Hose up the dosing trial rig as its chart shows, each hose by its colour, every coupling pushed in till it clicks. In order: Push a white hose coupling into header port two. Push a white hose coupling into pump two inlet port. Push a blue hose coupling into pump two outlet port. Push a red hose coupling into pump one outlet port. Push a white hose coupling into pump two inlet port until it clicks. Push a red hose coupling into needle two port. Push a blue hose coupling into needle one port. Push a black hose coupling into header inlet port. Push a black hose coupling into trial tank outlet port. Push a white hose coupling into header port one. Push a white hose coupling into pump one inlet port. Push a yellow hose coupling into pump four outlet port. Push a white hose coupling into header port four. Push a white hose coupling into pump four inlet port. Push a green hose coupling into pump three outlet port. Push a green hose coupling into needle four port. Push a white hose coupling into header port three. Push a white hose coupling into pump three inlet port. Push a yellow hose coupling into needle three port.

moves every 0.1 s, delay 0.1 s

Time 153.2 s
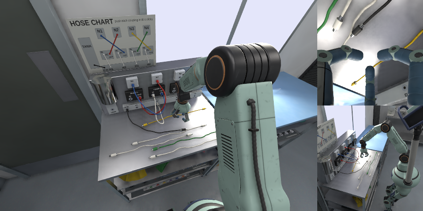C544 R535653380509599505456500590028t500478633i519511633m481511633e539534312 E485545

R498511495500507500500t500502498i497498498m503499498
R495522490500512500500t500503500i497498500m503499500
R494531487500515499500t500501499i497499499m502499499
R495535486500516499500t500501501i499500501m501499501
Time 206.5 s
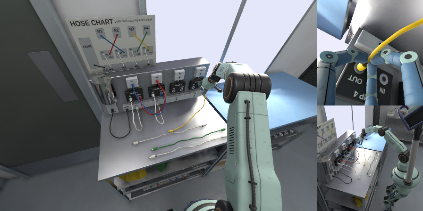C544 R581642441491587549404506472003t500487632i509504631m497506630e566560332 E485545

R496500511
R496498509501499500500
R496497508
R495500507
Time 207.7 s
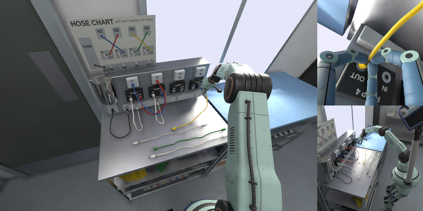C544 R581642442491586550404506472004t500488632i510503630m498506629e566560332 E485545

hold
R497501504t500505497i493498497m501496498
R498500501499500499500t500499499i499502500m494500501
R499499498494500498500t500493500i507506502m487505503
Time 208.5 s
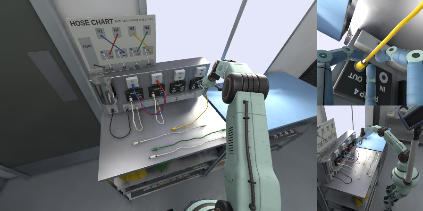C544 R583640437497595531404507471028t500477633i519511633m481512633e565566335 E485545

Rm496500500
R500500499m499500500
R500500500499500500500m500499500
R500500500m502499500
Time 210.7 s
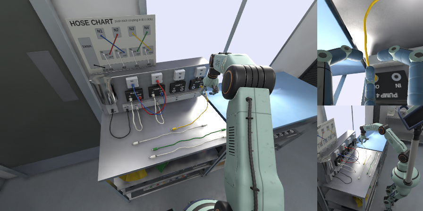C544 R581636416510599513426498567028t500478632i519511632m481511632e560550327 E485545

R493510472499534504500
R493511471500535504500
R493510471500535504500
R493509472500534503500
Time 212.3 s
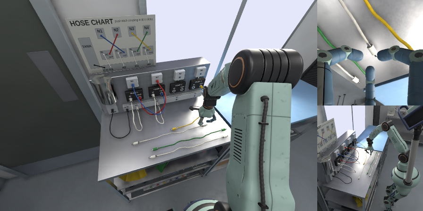C544 R573662378510599503569491572028t500478632i519511632m481511632e555538317 E485545

hold
R500500500
R499502500
R497511497500501500500
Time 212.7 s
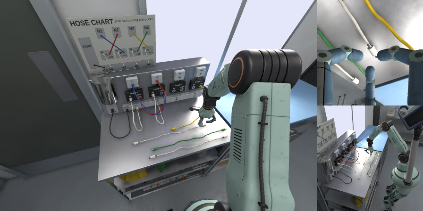C544 R572663378510599503569491572028t500478632i519511632m481511632e555538317 E485545

R494520495500502500500
R495524496500502500500
R497524497
R499521498
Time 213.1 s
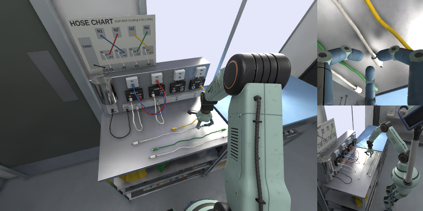C544 R570673376510599503570491570028t500478632i519511632m481511632e555542321 E485545

R500516499
R500508500
hold
hold
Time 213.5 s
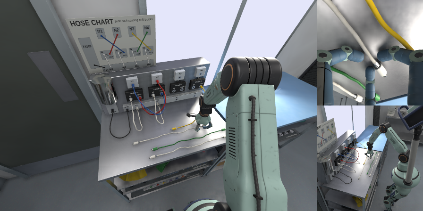C544 R570676376510599503570491571027t500479631i519511632m481511632e555545323 E485545

R504503501t500498503i500500501
R507503502
Rt500498503
Rt500497503
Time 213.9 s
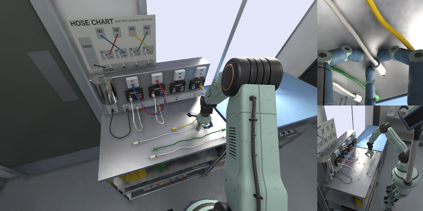C544 R572676377510599503570491571027t500479631i519511632m481511632e556545323 E485545

hold
Rt500497504i501501501
Rt500502503i496498501m504498500
Rt500503502
Rt500503501i496498500m504497500
Rt500503501i496497500m504497500
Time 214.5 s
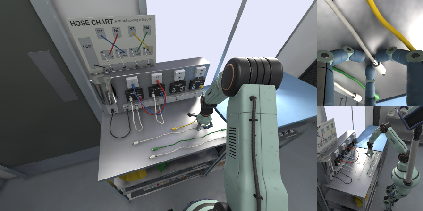C544 R572676377510599503570491571020t500482631i515509632m484509632e556545323 E485545

Ri496498500m504497500
Rt500502501i500500501m500501500
Rt500502502m499501500
Rt500503501
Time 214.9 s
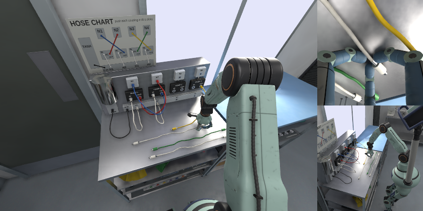C544 R572676377510599503570491571015t500486631i513508632m485508633e556545323 E485545

Rt500503501
Rt500503501
Rt500503501
R501503501500501500500
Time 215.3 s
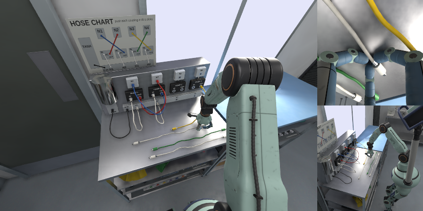C544 R572676377510599503570491571013t500489631i513508632m484508633e556545323 E485545

Rt500503501
Rt500503501
Rt500503501
Rt500503501i501500501
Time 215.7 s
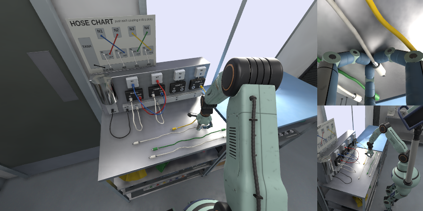C544 R572676377510599503571491570012t500492632i513508632m484508633e556545323 E485545

Rt500499500i498498499m504499498
Rt500502498i495496497m507497496
Rt500504497i492494495m510495494
hold
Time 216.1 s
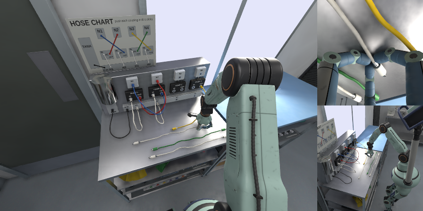C544 R572676377510599503571491570005t500493630i512508631m490504629e556545323 E485545

hold
Rm503500499
R501501500
R501498500
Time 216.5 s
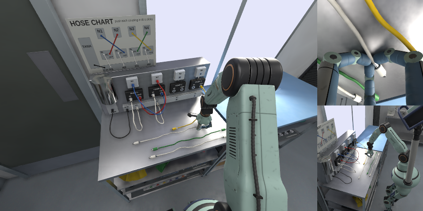C544 R572676377510599503571491570004t500493630i512508631m491504629e556545323 E485545

R501494500i493495496
R500485501499498500500t500503499i494495497m502500500
R499476503498494499500t500501500i496496498m500502501
R497471509497487498500i496497498m499502501
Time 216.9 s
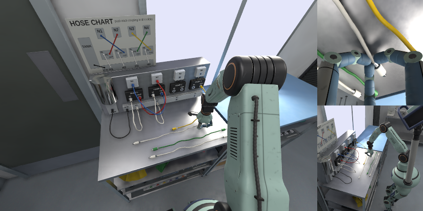C544 R572668378511599502566492575005t500493631i512508632m491504630e555542321 E485545

R496472514495479496500m500502501
R495477520493472494500
R494483522493469493500t500502499i495496498m501501500
R494489524494469493500t500503498i495496497m502500499
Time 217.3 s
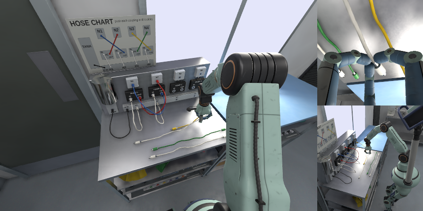C544 R570660385518598499535495594006t500493632i512508632m490504630e552541320 E485545

R494492525494468492500i494495496m503500499
R494496526495467490500t500504497i493495495m503500498
R494498528497467490500t500505497i492494495m504499498
R494500530499468490500i491494495m504499498
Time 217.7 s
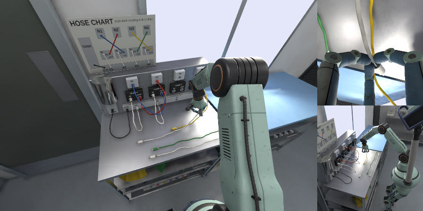C544 R568657396531595504486501599004t500494632i512508632m491503629e547546324 E485545

R496502532500468490500t500505497
R499506537501467490500m504499498
R504509540502469491500t500506497i491493494m505499498
R512512540503474493500
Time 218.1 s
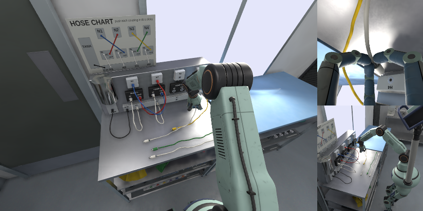C544 R568660415539589523438506579003t500494632i511508633m491503630e545552329 E485545

R518514538503480495500t500506496
R521514530502487497500m505499497
R521512523502493498500t500506496
R519509517502497499500
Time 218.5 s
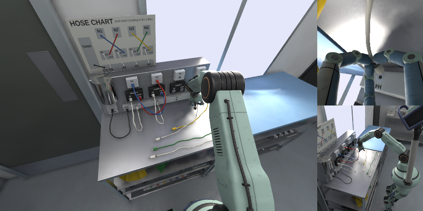C544 R576665427538587531426508567003t500494632i511508633m491503630e549562334 E485545

R514507511
R507504505t500505497i492493495m504499498
Rt500503498i494495497m502501500
Ri495495497m501501500
